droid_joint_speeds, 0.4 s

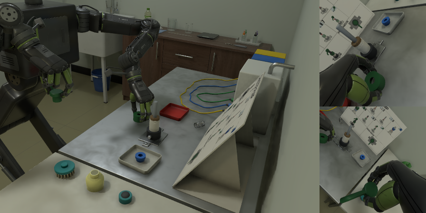R joints 69 75 -42 144 -100 87 -130, 341 -231 224, -1 0 -100, 97 26 -1, 31, tips 16 23 124, 24 68 126, 6 69 125, -10 43 56, -22 42 51. L joints 83 40 -103 119 41 -60 70, 446 71 34, 0 0 -100, -91 42 0, 37, tips 15 -22 124, 24 -75 125, 5 -74 125, -10 -43 56, -22 -42 51. Torso joints 376. Base. Camera 910 -747 563, -37 81 -46, 89 45 7

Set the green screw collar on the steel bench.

[0.00, 0.00, 0.00, 0.00, 0.00, 0.00, 0.00, 0.84, 0.000, 0.000, 0.000, 0.000, 0.000, 0.000, 0.000, 0.000, 0.000, 0.000, 0.000, 0.000, 0.000, 0.000, 0.000, -0.03, -0.01, -0.01, -0.02, -0.03, 0.02, -0.01, 0.76, 0.000, 0.000, 0.000, 0.000, 0.000, 0.000, 0.000, 0.000, 0.000, 0.000, 0.000, 0.000, 0.000, 0.000, 0.000, 0.000, 0.000, 0.000, 0.000]
